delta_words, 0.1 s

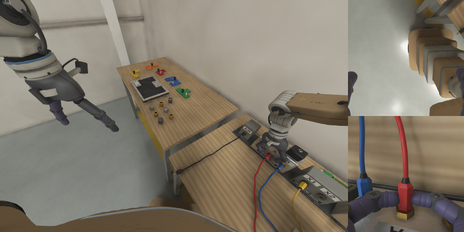R 456 554 237, 14 95 -28, -46 31 83, 10, tips 0 -14 128, 0 13 130. L -234 246 199, 0 100 0, 99 0 -15, 126, tips 0 75 146, 0 -74 147. Base. Camera 1453, 0 73 68, 100 0 0

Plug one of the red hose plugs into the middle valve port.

R left 2 down 1 near 1 tipaway 0 open 6t500496500i500504500 L right 0 B500500500
